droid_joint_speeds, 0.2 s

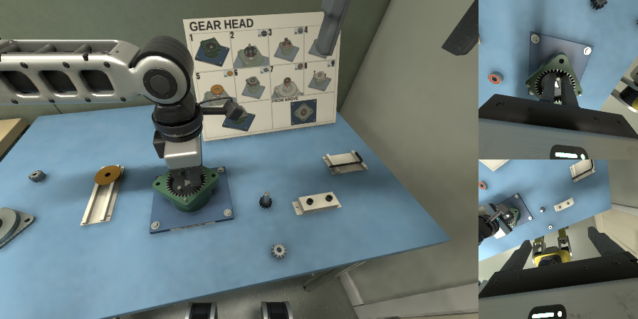R joints 122 38 -72 106 -52 115 -99, 311 -140 333, 0 0 -100, 0 -100 0, 110. L joints 95 34 -92 120 94 -89 5, 348 85 79, -1 0 -100, -99 -16 1, 13. Torso joints 379. Base. Camera 118 -1 389, 66 0 -75, -1 -100 0

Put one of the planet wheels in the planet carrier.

[0.00, 0.00, 0.00, 0.00, 0.00, 0.00, 0.00, 0.00, 0.10, 0.03, 0.10, -0.04, 0.13, -0.09, -0.02, 0.77, 0.000, 0.000, 0.000, 0.00]
